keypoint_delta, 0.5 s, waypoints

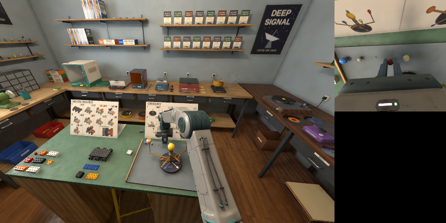R -17 663 639, 0 100 0, 100 0 -8, 15. Base. Camera 718, 0 53 85, 100 0 0

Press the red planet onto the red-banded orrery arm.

R570397456519500509481500489 B500500500
